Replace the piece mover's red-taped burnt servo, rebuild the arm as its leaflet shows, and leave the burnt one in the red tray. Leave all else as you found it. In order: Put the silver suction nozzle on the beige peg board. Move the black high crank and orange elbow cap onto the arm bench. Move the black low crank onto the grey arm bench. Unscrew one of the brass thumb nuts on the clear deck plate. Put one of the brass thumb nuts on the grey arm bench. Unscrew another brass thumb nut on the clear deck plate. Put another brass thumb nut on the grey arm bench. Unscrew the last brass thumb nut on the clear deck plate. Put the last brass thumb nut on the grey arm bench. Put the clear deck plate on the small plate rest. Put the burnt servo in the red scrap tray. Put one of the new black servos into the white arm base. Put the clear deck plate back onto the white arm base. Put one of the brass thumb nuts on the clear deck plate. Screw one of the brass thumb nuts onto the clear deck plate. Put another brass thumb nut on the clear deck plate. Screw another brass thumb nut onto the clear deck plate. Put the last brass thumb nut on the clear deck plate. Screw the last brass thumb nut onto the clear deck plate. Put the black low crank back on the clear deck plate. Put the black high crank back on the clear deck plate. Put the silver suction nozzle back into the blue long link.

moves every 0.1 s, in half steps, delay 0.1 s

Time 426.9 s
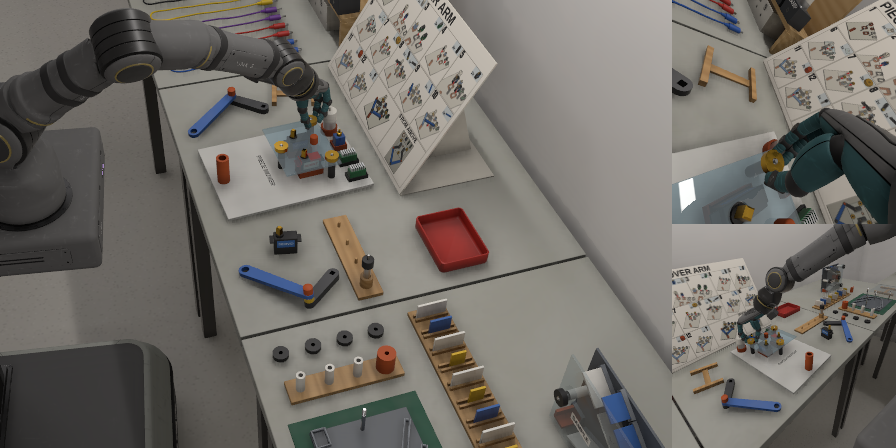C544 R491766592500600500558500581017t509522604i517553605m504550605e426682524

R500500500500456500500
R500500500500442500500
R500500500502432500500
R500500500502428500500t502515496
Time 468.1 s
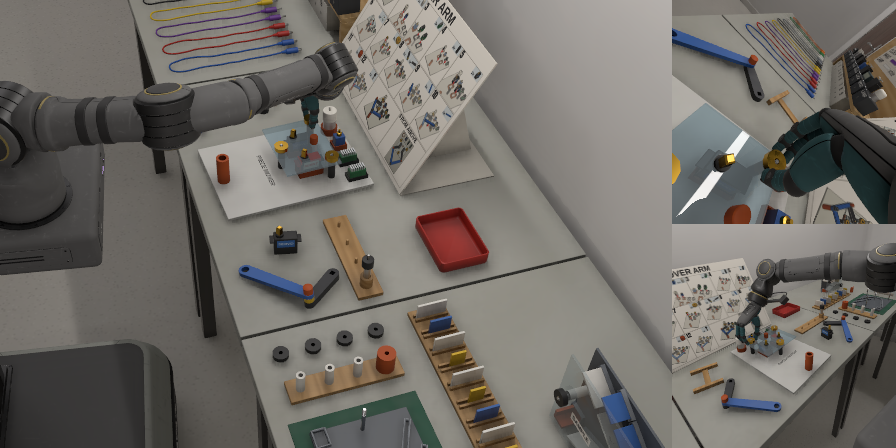C544 R491765592500600500477500597020t514522604i518555606m503552606e438710520

R502486498500594500500t500498500m500502500
R500494498500612500500t500496500i500503499m500503499
R498500500502622500500t499493500i499507499m500509499
R498504498502624500500t499496500
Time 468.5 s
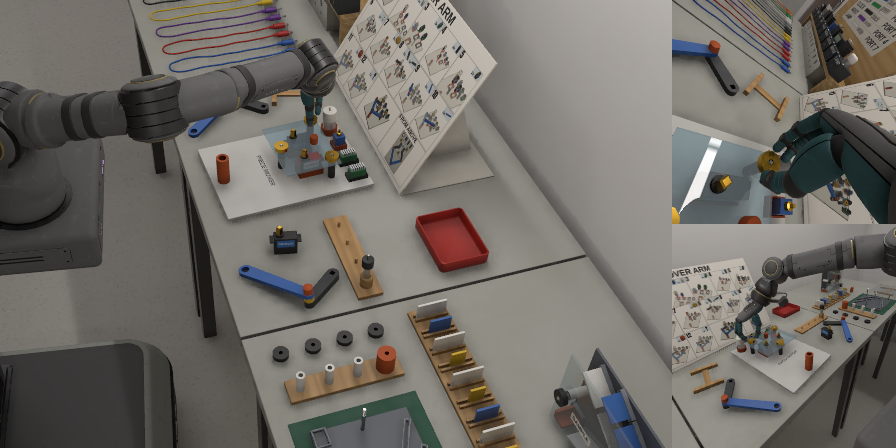C544 R491763592500600498525502597026t514519604i518558606m503556605e432695514

R498504498502626498500i499504500m500506500
R500500496502626498500i500501500
R504492496502626496500e405412672
R506484496502626496500
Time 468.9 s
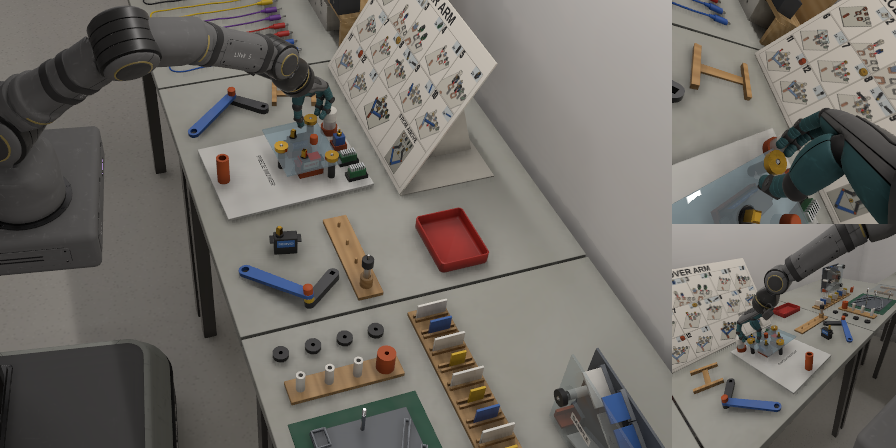C544 R490765592498600498579503561035t513516604i518563605m503562605e420675534

R508482498502626496500
R506484498500628494500
R504488500498628494500
R500494500498628496500
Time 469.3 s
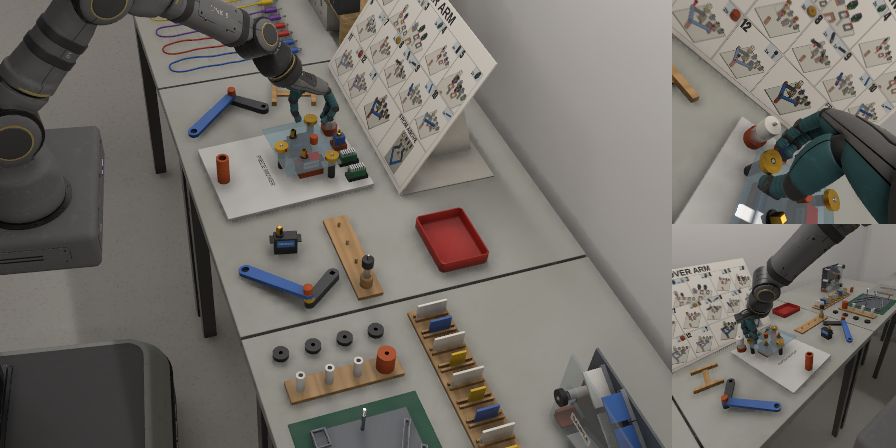C544 R491764591498600501600502508035t513516604i518563605m503563605e412673549

R498496502498624498500
R496502500498606500500
R496506502496582500500
R496512500496552500500
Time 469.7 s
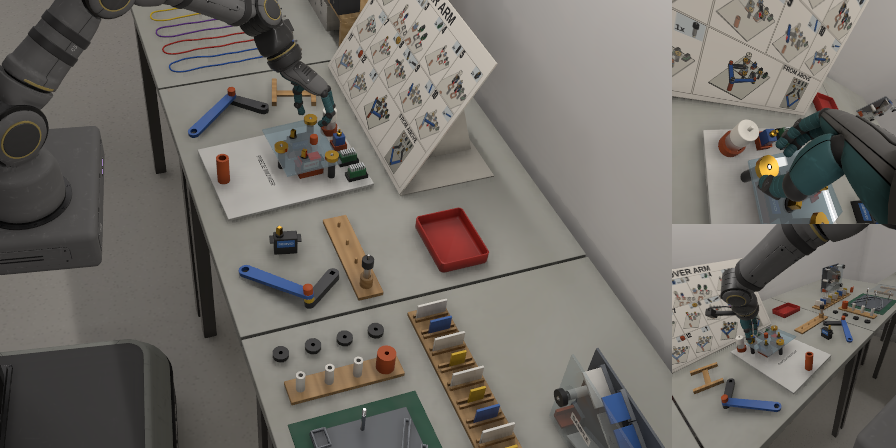C544 R492763591500600501581501441035t513516604i518563605m503563605e412682563

R496514500
R498512498
hold
hold
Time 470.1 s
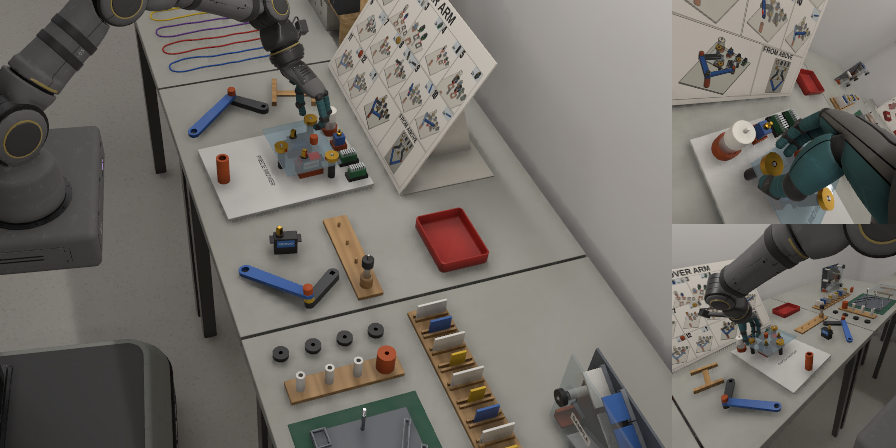C544 R491765591500600500570500428035t513516604i518563605m503563605e413685565

hold
hold
Rt500502500i500497500m500498500
Rt500505500i500495500m500496500
Rm500496500
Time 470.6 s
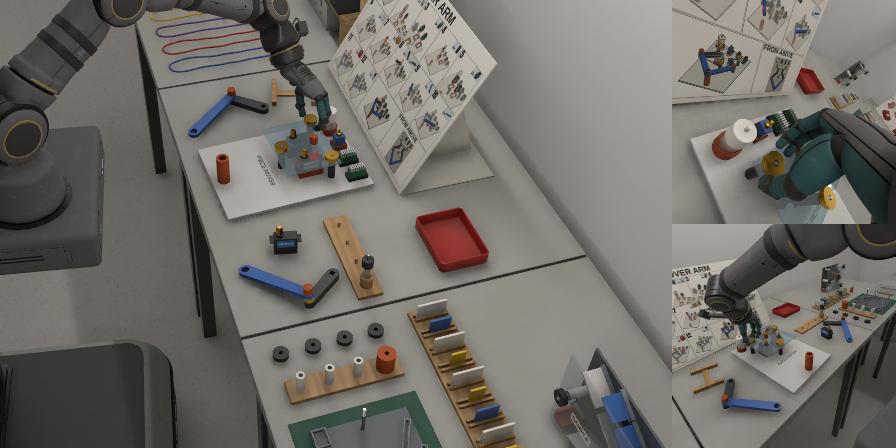C544 R491765591500600500570500428032t513517604i518561605m503561605e413686565

Ri500495500m500495500
Rt499501500i500495500m500496500
Rt499498500m500496500
Ri500495500m500495500
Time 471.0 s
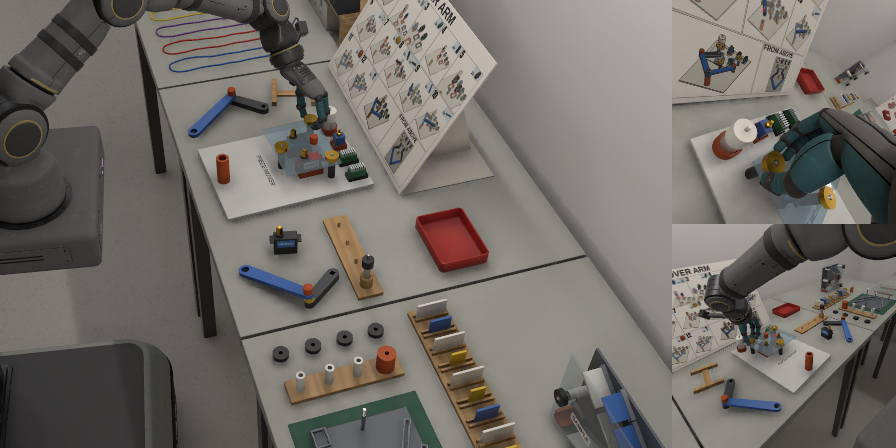C544 R491765591500600500570500428025t513519604i518556605m503557605e413686565

Ri500495500
Ri500499500m500495500
Ri500501500m500495500
R500500500m500495500
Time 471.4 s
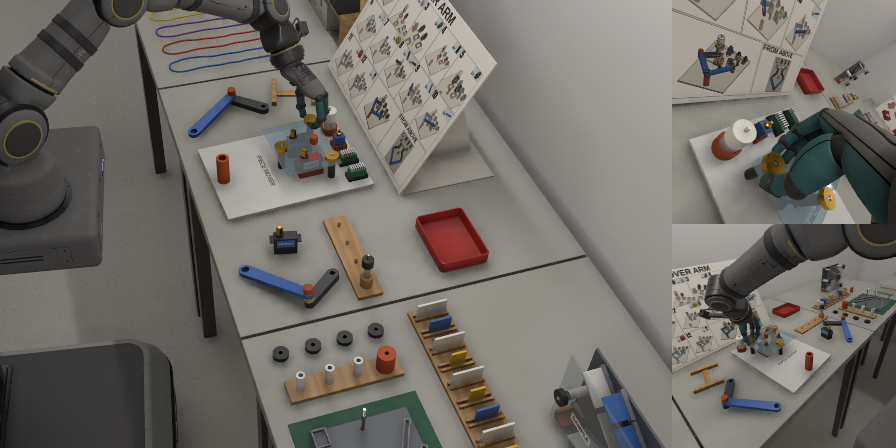C544 R491765591500600500570500428023t512517604i518554606m503552605e413686565

Rt500501500i500498500m501500500
R500500500500498500500t501507499i500494499m500499499
R500500500500484500500t501513498i499491497m500497498
R500498500500466500500t501511498
R500498498500438500500t501510498i499492497m500496498
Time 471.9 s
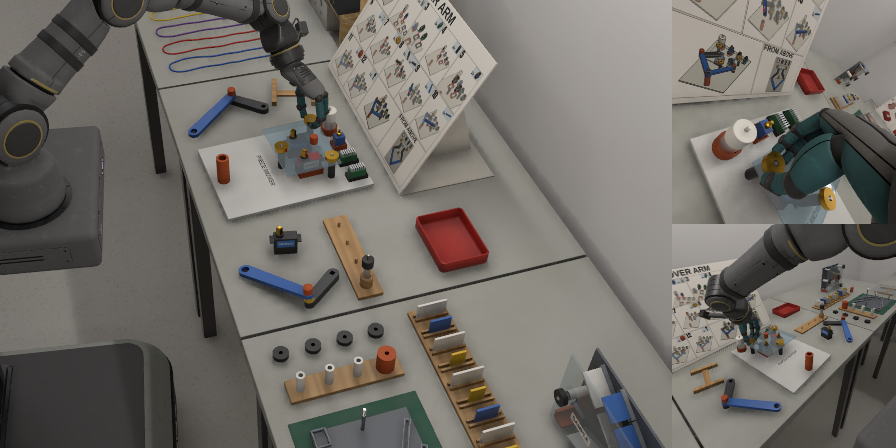C544 R491765591500600500571499429020t513520604i518553606m503551605e413686565

R500498498500416500500
R500498498502400500500t500510498m501496499
R500498500502394502500t499510498i500492498
R500500500500390502500t499512497i500491498
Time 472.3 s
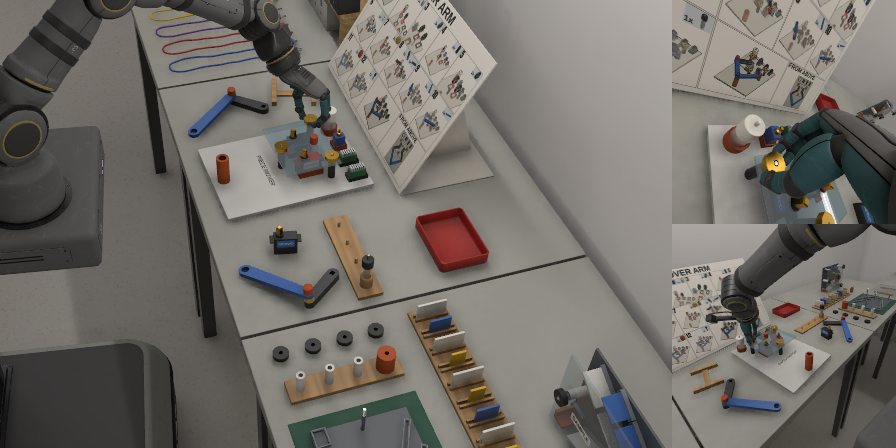C544 R491765592500600500594500466019t514520604i517553605m503550605e410677558

R498500500500390500500t499513497i500490497m500496498
R498502500500390500500t499514497i499489497m500495498
R498502500500390500500t499514496i499489496
R498504498500390502500
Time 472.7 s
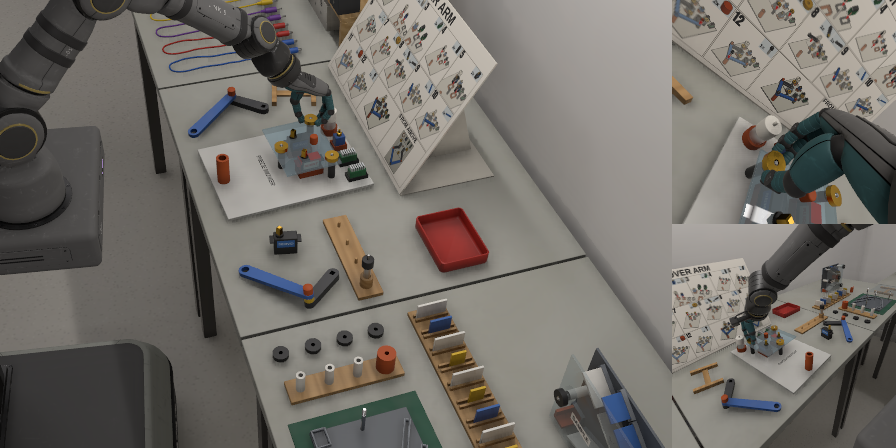C544 R491765592500600499599500516018t513521604i518553606m503550605e412673550

R498502498502390500500m501494498e587562328
R500500498502390502500
R500496496504390500500
R502496496504390502500t502513497
